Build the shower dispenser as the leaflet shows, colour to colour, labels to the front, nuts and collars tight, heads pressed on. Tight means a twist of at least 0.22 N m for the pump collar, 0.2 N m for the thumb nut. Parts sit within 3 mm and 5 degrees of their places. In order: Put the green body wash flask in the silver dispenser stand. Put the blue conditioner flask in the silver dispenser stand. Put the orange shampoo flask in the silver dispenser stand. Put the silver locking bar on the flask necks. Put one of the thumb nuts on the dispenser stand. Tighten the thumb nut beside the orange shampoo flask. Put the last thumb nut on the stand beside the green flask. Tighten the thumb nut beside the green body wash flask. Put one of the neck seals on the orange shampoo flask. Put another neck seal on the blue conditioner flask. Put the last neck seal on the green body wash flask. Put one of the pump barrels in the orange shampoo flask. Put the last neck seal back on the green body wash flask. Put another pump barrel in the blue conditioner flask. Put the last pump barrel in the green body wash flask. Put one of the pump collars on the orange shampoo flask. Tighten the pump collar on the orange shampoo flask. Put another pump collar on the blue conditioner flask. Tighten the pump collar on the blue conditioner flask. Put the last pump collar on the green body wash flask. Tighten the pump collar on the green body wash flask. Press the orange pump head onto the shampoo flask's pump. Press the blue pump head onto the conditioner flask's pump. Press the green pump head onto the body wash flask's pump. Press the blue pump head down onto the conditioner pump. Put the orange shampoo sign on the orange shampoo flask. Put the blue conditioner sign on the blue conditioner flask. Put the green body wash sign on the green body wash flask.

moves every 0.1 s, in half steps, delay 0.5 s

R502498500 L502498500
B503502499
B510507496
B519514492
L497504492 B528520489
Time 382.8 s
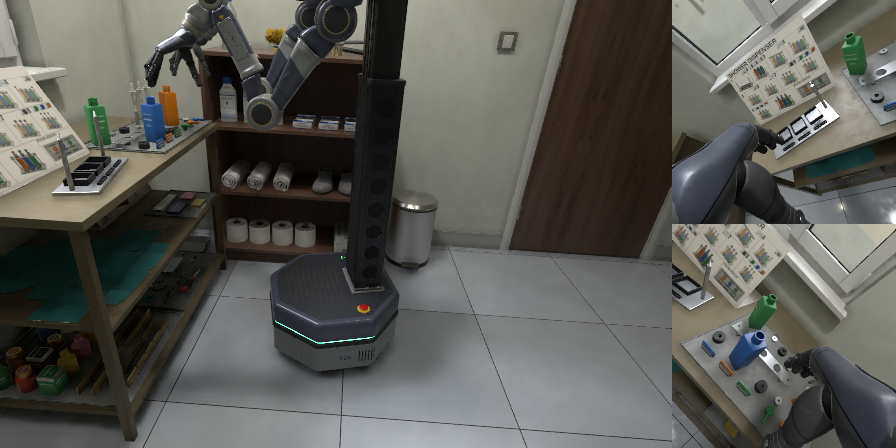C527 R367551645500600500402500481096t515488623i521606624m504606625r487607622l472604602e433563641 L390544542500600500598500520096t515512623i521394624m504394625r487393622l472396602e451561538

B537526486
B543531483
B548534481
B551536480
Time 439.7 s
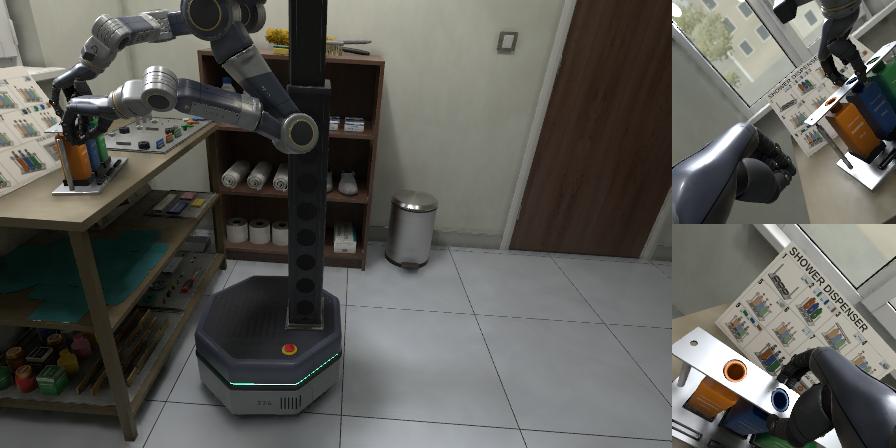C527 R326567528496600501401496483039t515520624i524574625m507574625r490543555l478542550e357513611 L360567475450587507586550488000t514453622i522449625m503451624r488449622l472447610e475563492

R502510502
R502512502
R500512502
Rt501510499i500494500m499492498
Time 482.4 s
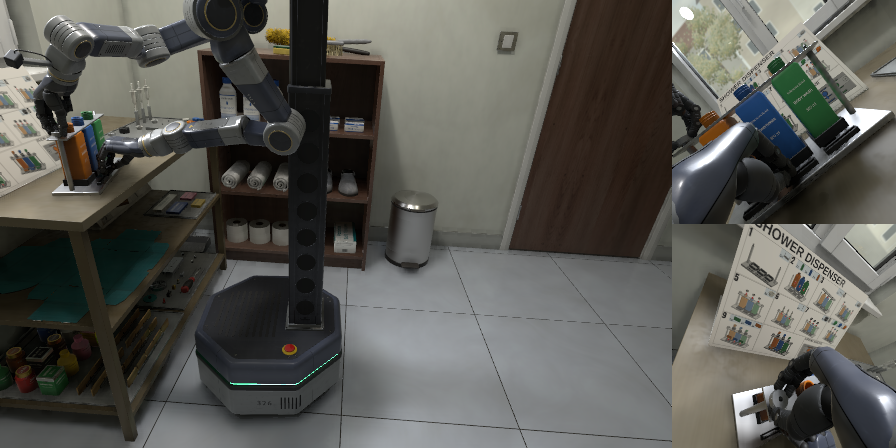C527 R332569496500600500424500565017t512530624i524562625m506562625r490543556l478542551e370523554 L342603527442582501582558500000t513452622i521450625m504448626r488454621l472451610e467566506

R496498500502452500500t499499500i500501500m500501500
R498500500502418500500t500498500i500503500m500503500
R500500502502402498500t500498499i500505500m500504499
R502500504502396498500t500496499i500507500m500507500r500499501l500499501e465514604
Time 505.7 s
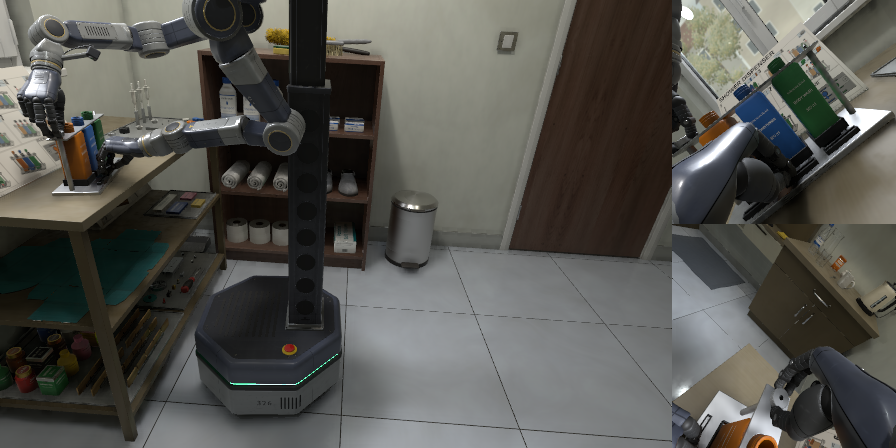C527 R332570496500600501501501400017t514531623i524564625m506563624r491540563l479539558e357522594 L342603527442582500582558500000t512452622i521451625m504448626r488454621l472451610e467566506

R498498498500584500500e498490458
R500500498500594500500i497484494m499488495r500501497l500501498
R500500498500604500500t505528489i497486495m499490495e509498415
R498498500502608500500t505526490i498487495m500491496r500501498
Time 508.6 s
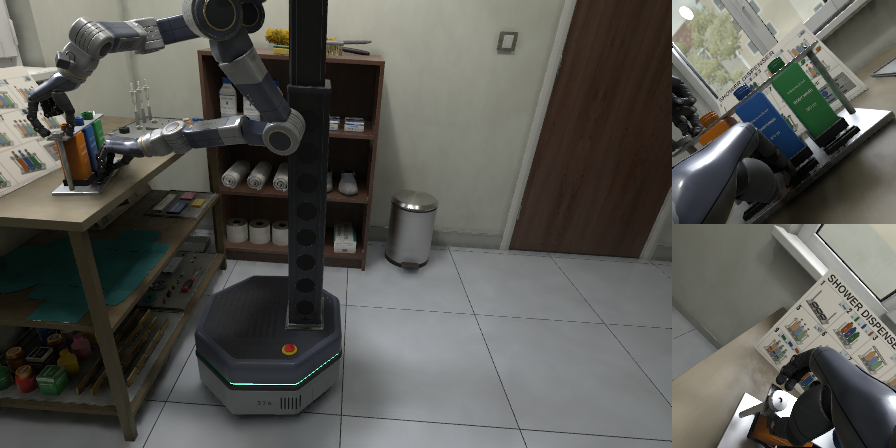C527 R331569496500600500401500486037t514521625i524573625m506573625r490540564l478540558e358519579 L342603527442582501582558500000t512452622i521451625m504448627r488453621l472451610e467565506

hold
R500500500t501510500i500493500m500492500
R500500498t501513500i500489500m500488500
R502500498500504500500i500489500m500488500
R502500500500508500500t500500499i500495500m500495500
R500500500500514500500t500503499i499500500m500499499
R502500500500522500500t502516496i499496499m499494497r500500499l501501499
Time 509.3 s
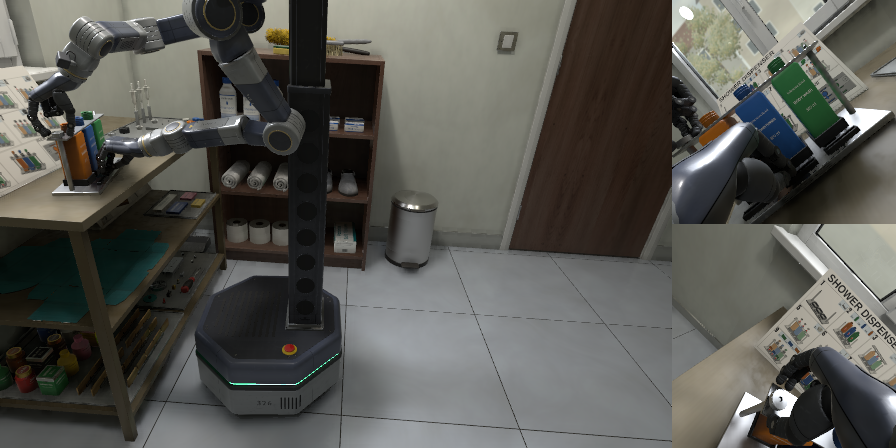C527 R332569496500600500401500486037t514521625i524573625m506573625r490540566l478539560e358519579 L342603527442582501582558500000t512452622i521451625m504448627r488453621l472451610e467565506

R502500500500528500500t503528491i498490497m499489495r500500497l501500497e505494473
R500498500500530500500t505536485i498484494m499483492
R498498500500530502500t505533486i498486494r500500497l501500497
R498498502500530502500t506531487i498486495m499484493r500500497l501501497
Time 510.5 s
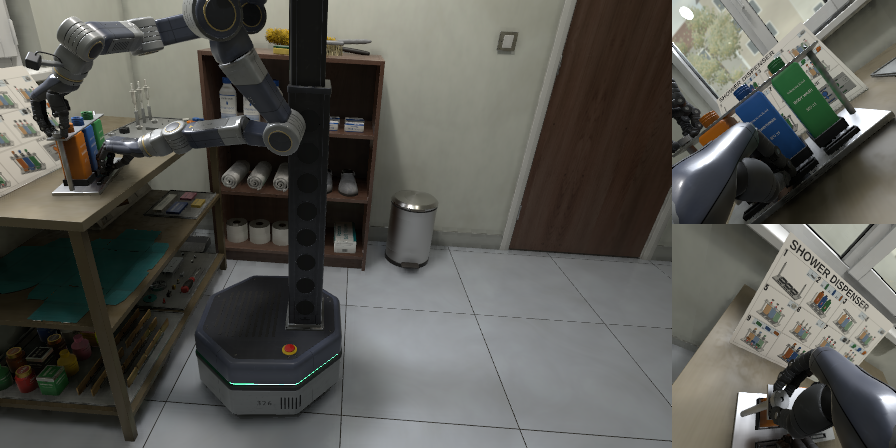C527 R332569496500600500406500533016t513530625i523561625m506562625r490540560l479540554e363519565 L342603527442582501582558500000t512452622i521451625m504448627r488453621l472451610e467566506

Rr500501499
Rt506524492i498491497m500489495l500501499
hold
R500498504t503513497i499496499m499494498
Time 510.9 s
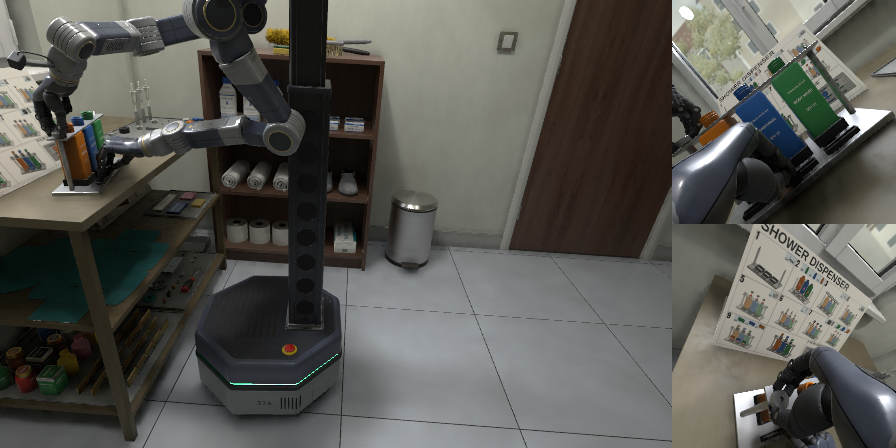C527 R332569496500600500415500553017t513530625i524561625m506562625r490542557l478540552e365518559 L342603527442582501582558500000t512452622i521451625m504448627r488453621l472451610e467565506

R503498506500496500500t499500500i500501500m500500501l500499501
R503500506500472500500t500498500i500502500m500502500
R502500504502438500500t500497500i500503500m500503500
R502500504502416500500t500497499i500504500m500504499e466502582
R502498502500408500500t500493499i500507500m500508500r500499502l501500502
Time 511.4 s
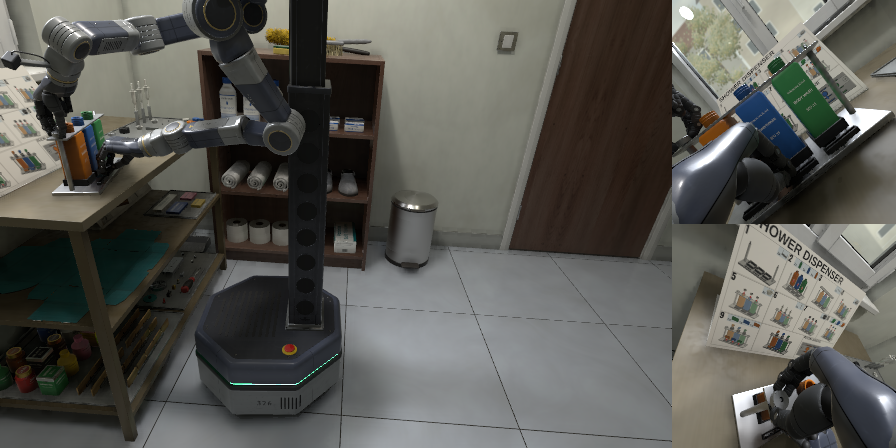C527 R332569496500600500417500555017t513529625i524561625m507562625r490543556l478542551e365518559 L342603527442582501582558500000t512452622i521451625m504448627r488453621l472451610e467565506

R502498502498428500500t501494500i500508500m500508500r500497503
R502500502498466500500r500498506l501499505
Rt501499500r500499504
Rr500500503l500500503
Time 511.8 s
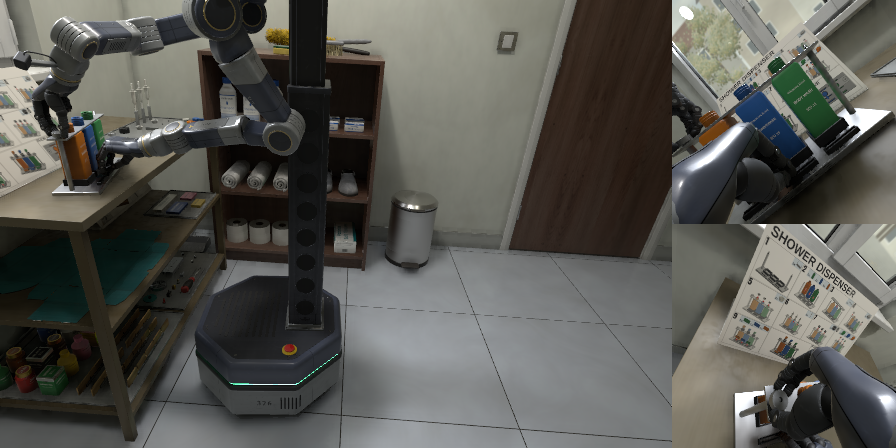C527 R332569496500600501404500527023t513526625i524564625m506565626r490543556l478541552e360519570 L342603527442582501582558500000t512452622i521451625m504448627r488453621l472451610e467566506

R502498500r500500502l500500502
R502498500t501500500r500500502
Rr500500502
Rr500500502l500500501
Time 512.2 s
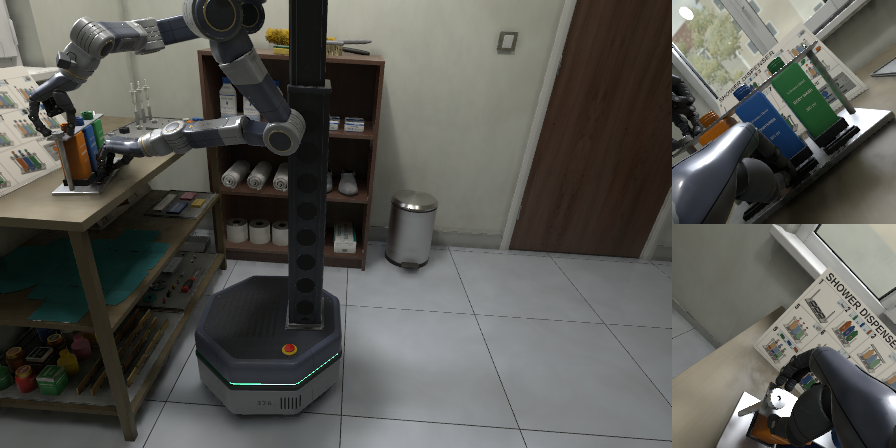C527 R332569497499600500401499485037t514520625i524572625m506573626r490540561l478540555e358519580 L342603527442582500582558500000t512452622i521451625m504448627r488453621l472451610e467566506

R502498498r500500502
hold
Rl501499501
hold
Rt500504500i500496500m500495500
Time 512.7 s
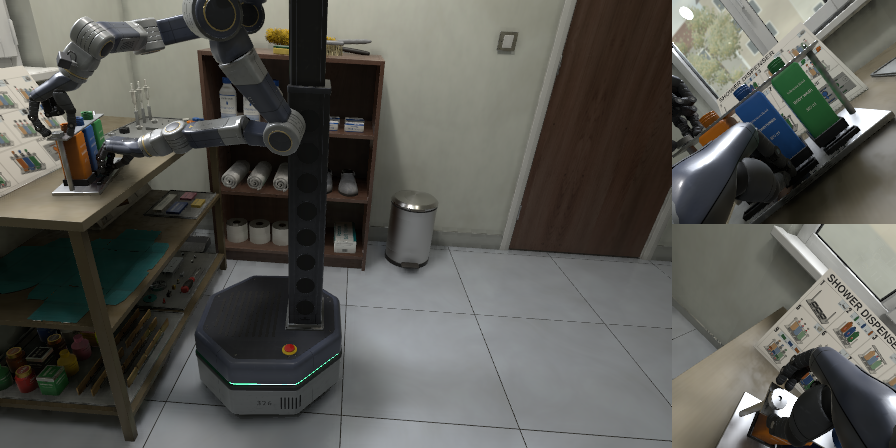C527 R332569497500600500401500486037t515520624i524572625m506573626r490540564l478540558e358519580 L342603527442582501582558500000t512452622i521451625m504448627r488453621l472451610e467566506

R502500500t500512500i500488500m500487500
R502500498500502500500t500512500
R502500498500506500500t500503500i500499500m500498499
R502500498500510500500t501512496i499496498m500495497r500500499l500500499
R500500498500518500500t503523492i498491497m499489495r500500497l500500497e504494479
R498500500500526500500t504528489i498487496m499486494
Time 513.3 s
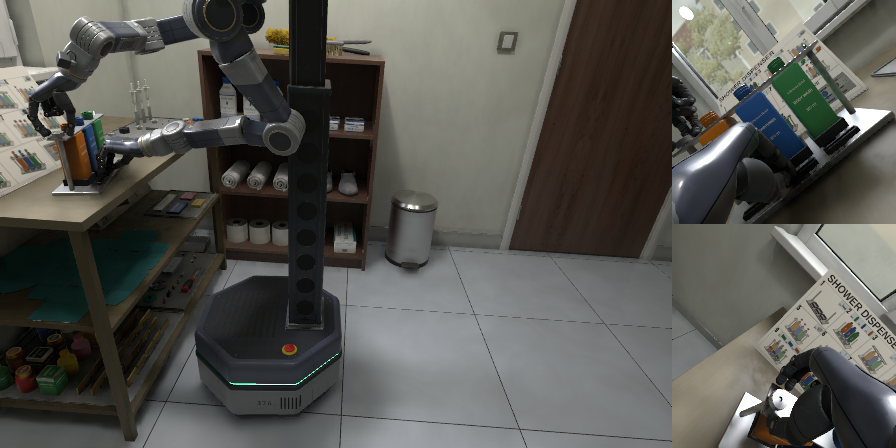C527 R332569496500600500401500486033t515522624i524570625m506571626r490540566l479539559e358519579 L342603527442582501582558500000t512452622i521451625m504448627r488453621l472451610e467566506

R498498500500528500500t505530487i498487495m499485493r500500497l501500497
R498498500500530500500t506531487r500500497l501501498
R498498502500532502500l501501498
R498498502500532502500i498489496r500500497l500500498
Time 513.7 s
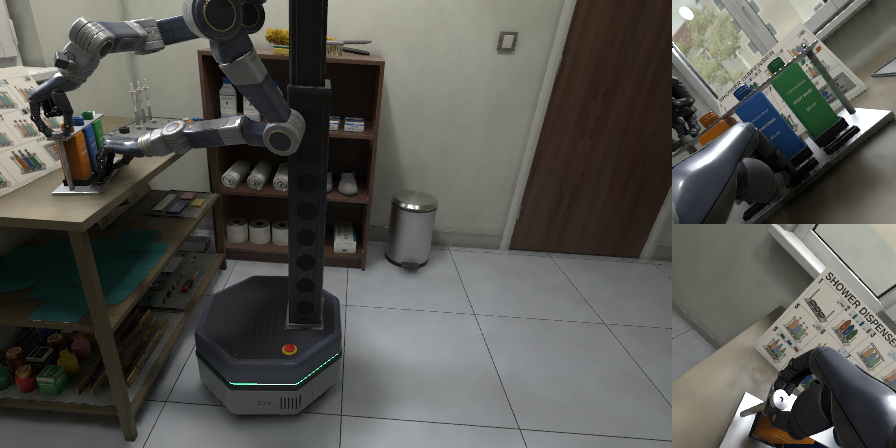C527 R332569496500600500400500492018t514530624i524563625m506564625r490540565l479539559e359519576 L342603527442582500582558500000t512452622i521451625m504448627r488453621l472451610e467566506

R498498502500532500500t509531487l500500498
R498498504500532500500r500501497l500500498e509490471
R498498504500530500500
R498498504500530500500t510529487i498490496l500501498
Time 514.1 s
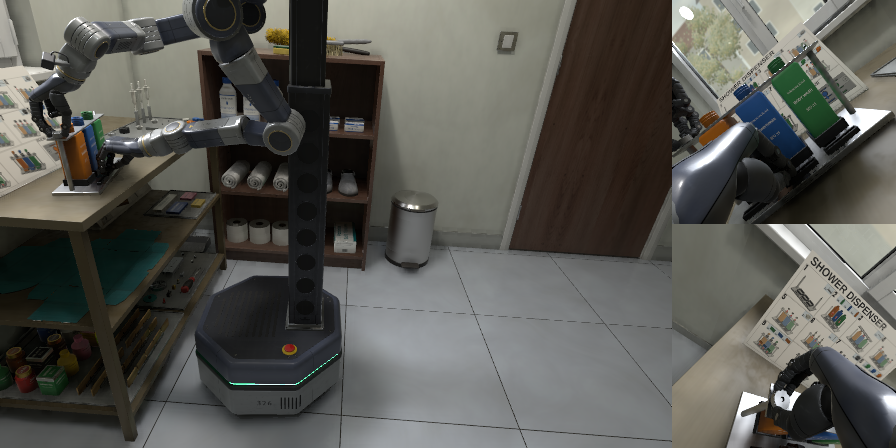C527 R332569496500600500401500513016t512531624i524560624m506563625r491540561l479540555e361519570 L342603527442582501582558500000t512452622i521451625m504448627r488453621l472451610e467566506

R498498504500532500500t511529488r499501499
R500498504502530500500
R500498504502520500500
Rr500501499l500501499
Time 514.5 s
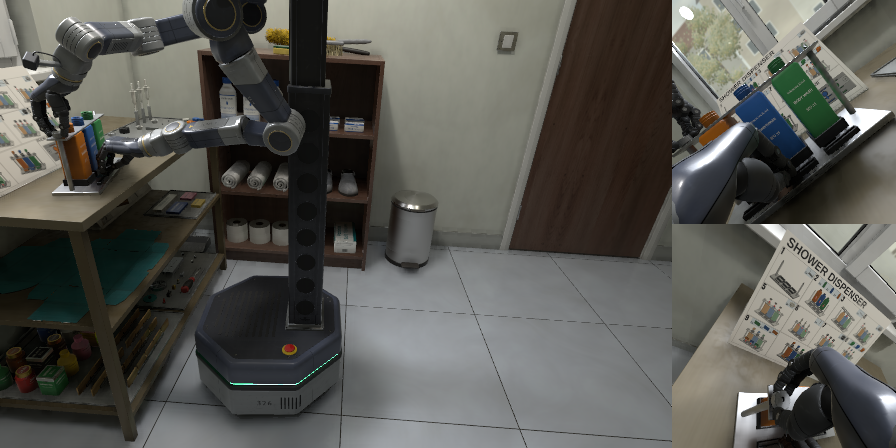C527 R332569496500600500406500535016t511531624i524560624m506563625r491540558l479540553e363518564 L342603527442582501582558500000t512452622i521451625m504448627r488453621l472451610e467566506

hold
Rt505529487m499483492r500501499
R503498506500500500500t504523492i498493498m499487495
R503498508500498500500t501508498i499498499m500496498
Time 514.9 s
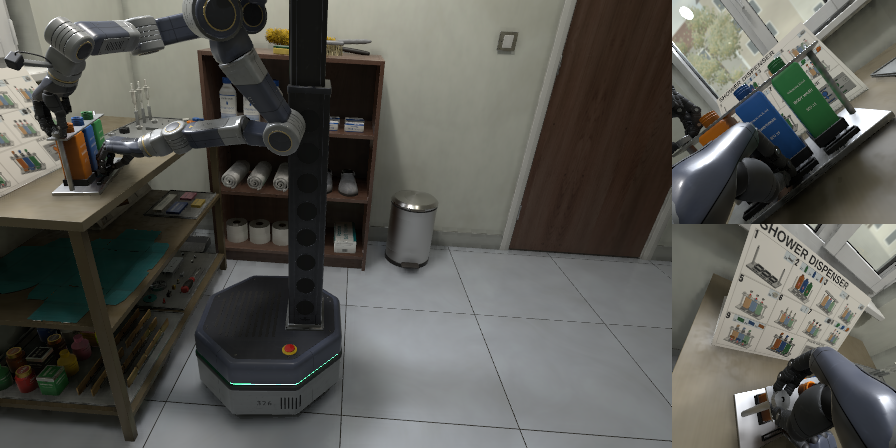C527 R332569495500600500416500554015t516531624i524559624m506564625r490541557l479541551e366518558 L342603527442582501582558500000t512452622i521451625m504448627r488453621l472451610e467566506

R505498510500488500500t500499500i500501500m500501500
R505498508500458500500t500498500i500502500m500502500r500499500
R503500508500426500500t500497500i500502500m500503500e466504576
R503500506500410500500t499496500i500503500m500504500e465500590
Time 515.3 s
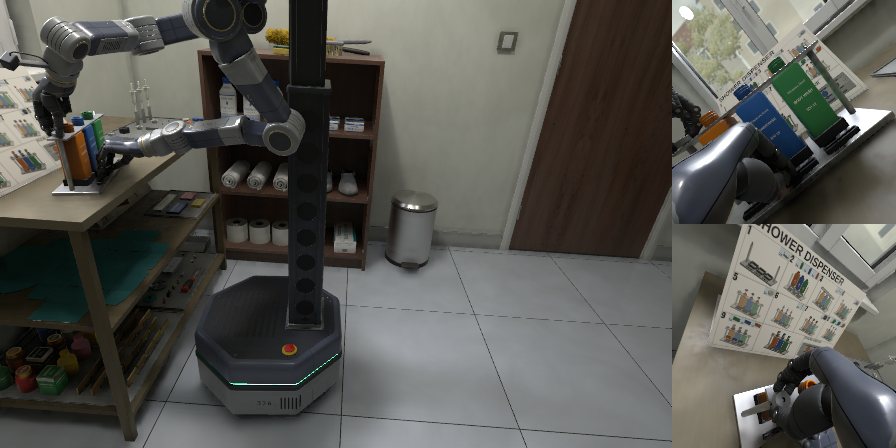C527 R332569495500600500416500555015t516532624i524559624m506564625r490542556l478542551e366518558 L341603527442582501582558500000t512452622i521451625m504448627r488453621l472451610e467566506

R502500504500414500500t498491500i500510501m500506500r500498503l500499501
R504500502500446500500i500511501m500505500r500499506l500498505
R504500502500480500500t499495500i500507501l500498504
Rt499499500r500500503l501499506
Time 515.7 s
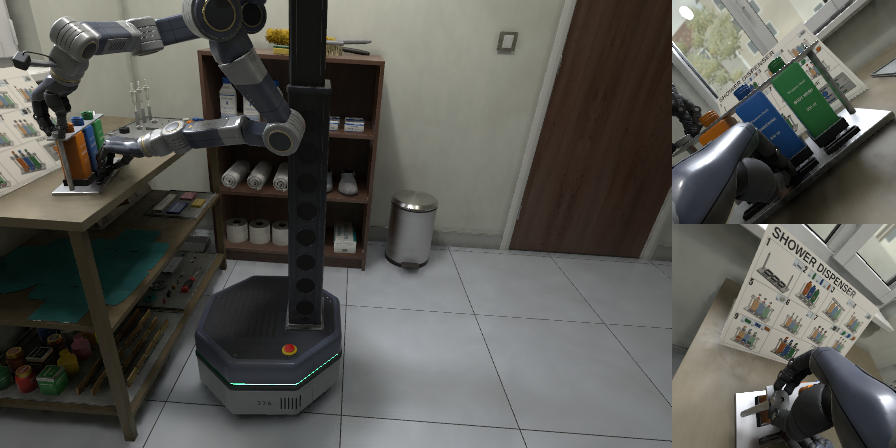C527 R332569496500600500404500527021t517528624i524563624m506566625r490541556l478542551e361519567 L342603527442582501582558500000t512452622i521451625m504448627r488453621l472451610e467566506

Rr500500502
R502498500t500505500i499496500m500496500r500500504l501500504
R500498496t500512500i499488500m500488500
R499498494500502500500i500488500m500488500
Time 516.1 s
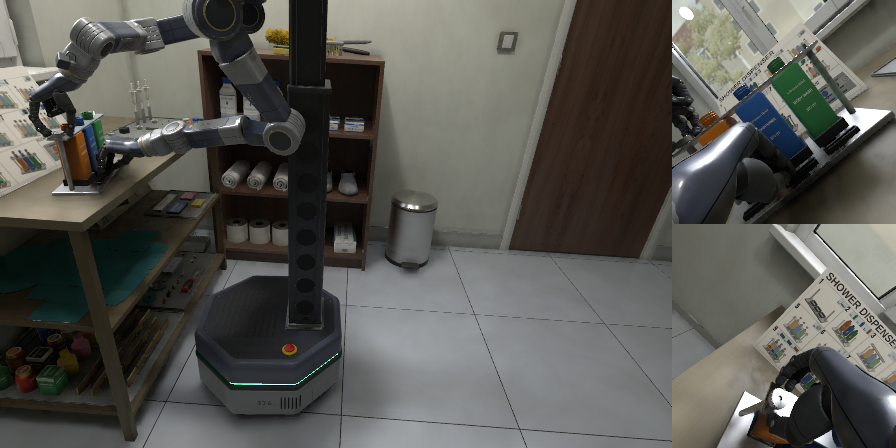C527 R332569497500600500401500486038t515520624i524573625m506572625r490540561l478540554e358519579 L342603527442582500582558500000t512452622i521451625m504448627r488453621l472451610e467566506

R500498496500506500500t500505500i500498500m500499500
R500498500500510500500t501508498i499497499m500497498l500500499
R500498500500518500500t502521492i498492496m500492495r500500497l500500497
R500498500500526500500t503527489i498487495m499487494
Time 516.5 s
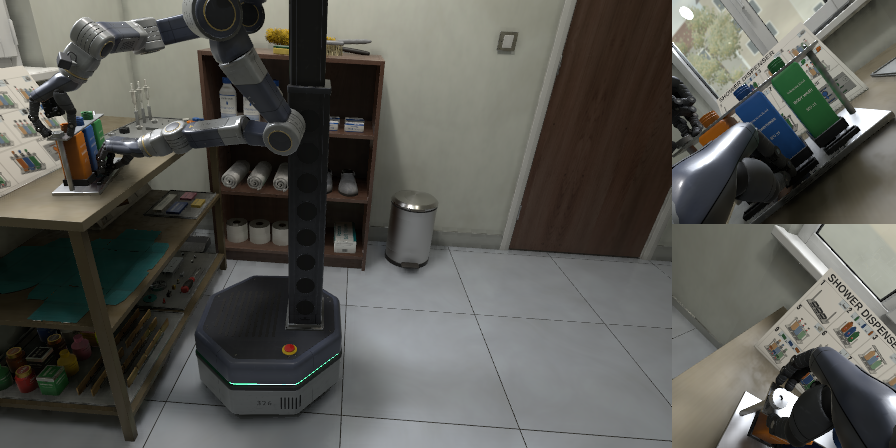C527 R332569496500600500401500486029t515525624i524569626m506568625r490540565l479539559e358519579 L341603527442582501582558500000t512452622i521451625m504448627r488453621l472451610e467566506

R500498500500530500500t504528488i499488495m499487494r500500497e507494471
R500498500500530502500t504529488m499486494r500500497l501501498
R498496502500530502500t505528488l501501498
R498496504500530500500r500500497l501501498
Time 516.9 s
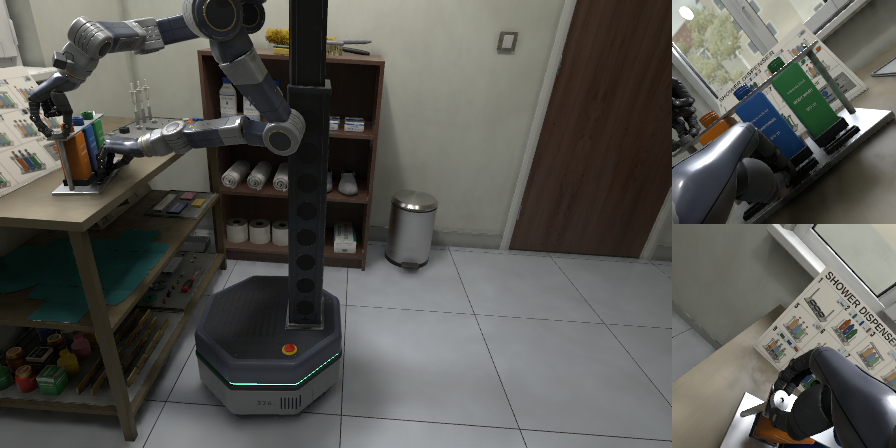C527 R332569496500600500400500494018t515530624i523562625m506564625r490540565l479540558e359519576 L342603527442582500582558500000t512452622i521451625m504448627r488453621l472451610e467566506

R498498504500530500500t507528488m500485493r500500497l500500498
R498498504500530500500
R498498504500532500500t509528488r500501498l500500498
R498498504500532500500
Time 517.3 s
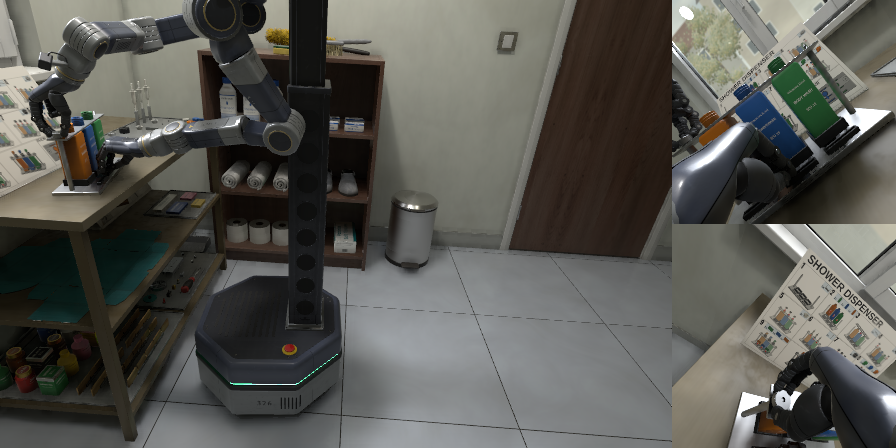C527 R332569495500600500401500516016t512531623i524560624m506564625r490540561l479540555e361519570 L342603527442582501582558500000t512452622i521451625m504448627r488453621l472451610e467566506

R498498504500530502500
R498498504500528502500t512528488r499501499l500501499e511490473
R500498504500520500500
hold
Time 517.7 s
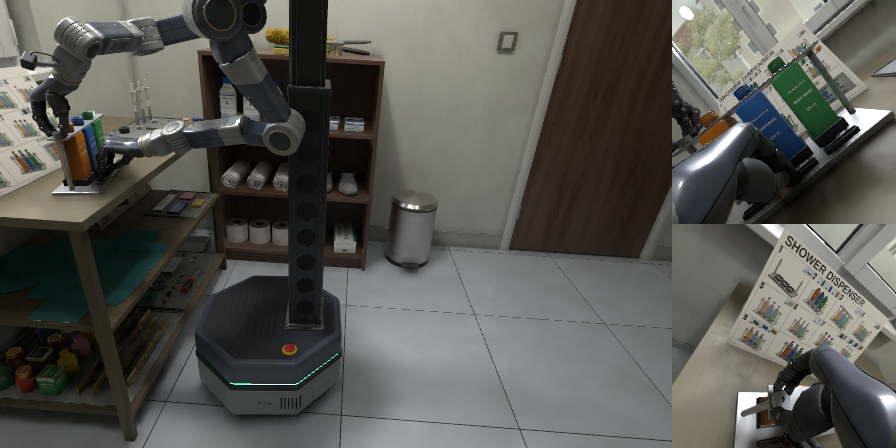C527 R332569495500600500408500538015t511531623i524560624m507564624r490540558l479540553e363519563 L342603527442582501582558500000t512452622i521451625m504448627r488453621l472451610e467566506

Rt514529488m498484493r500501499
hold
Rt512522493i498493498m499488495
R501500506500498500500t504508498i499498499m500496498
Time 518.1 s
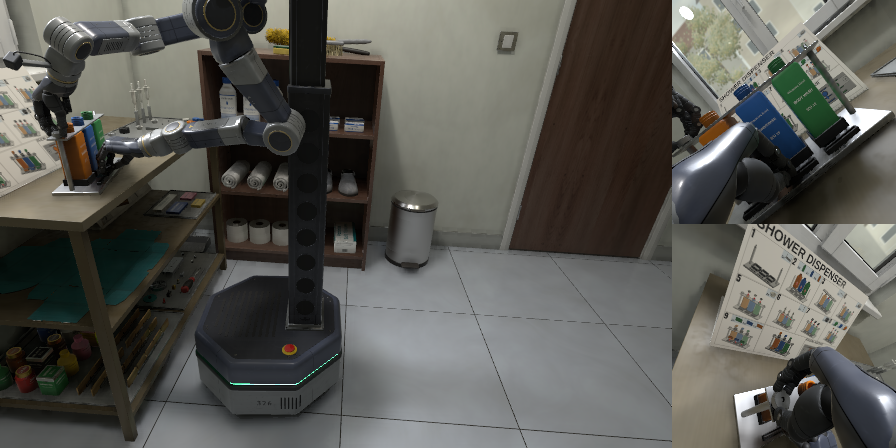C527 R332569496500600500416500555015t509531623i524559623m507564624r490541557l479541552e366518558 L342603527442582501582558500000t512452622i521451625m504448627r488453621l472451610e467566506

R503500506500488500500t500499500i500501500m501501500r500499500
R503498506500456500500t499498500i500502500m501502500
R502498504500426500500t500497500i500503500m501503500
R502500504500412500500t500497500i500504500m500504500e467502588
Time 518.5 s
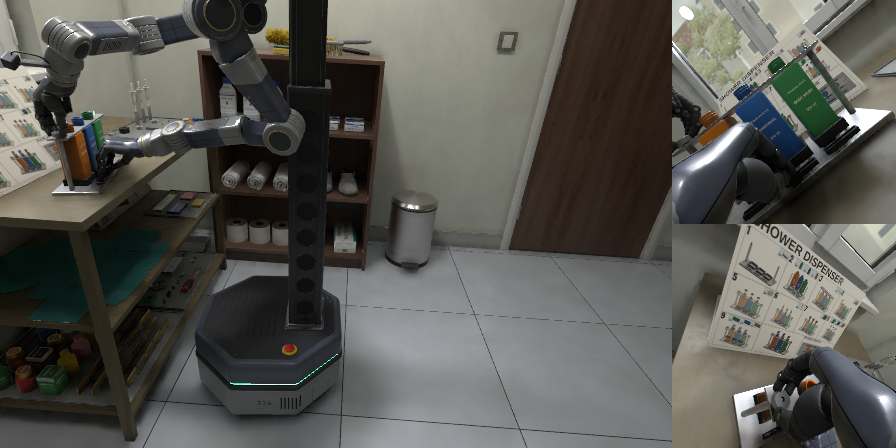C527 R332569496500600500417500555015t510531623i525559623m506564624r490542556l478542551e366518558 L342603527442582501582558500000t512452622i521451625m504448627r488453621l472451610e467566506

R502500502500414500500t503492500i500509501m499506500r500499502l500499501
R502500502500446500500t504493500r500499506l500498505
R504500502500480500500t504495501i499506501m499503501r500500505l500499504
Rt503499501m500502501r500500504l500499503
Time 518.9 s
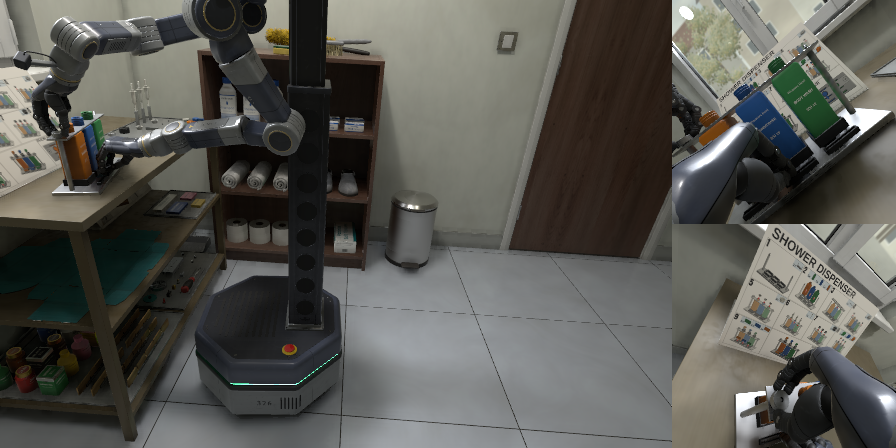C527 R332569496499600500404499527021t509528623i525562624m507566624r490541557l478542551e362519567 L341603527442582501582558500000t512452622i521451625m504448627r488453621l472451610e467566506

Rr500500502l500500502
Rt501505500i500497500m500496500r500500504l501499504
R502500498t501513500i500489500m500488500
R502500496500502498500m500488500
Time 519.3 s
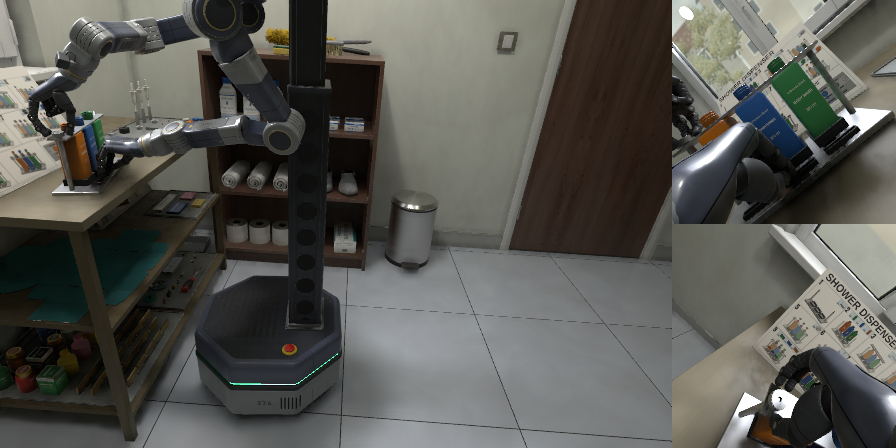C527 R332569496499600500401499486036t513520624i525571625m506572625r490540561l478540555e358519579 L341603527442582500582558500000t512452622i521451625m504448627r488453621l472451610e467565506

R502500496500506498500t501504499i499499500m500498499
R500500500500510500500t502513496i499497499m499495497r500500498l500500498
R500500500500518502500t503525490i498491496m499489494r500500497
R500498500500526502500t504531487i498486495m499486494l501500497
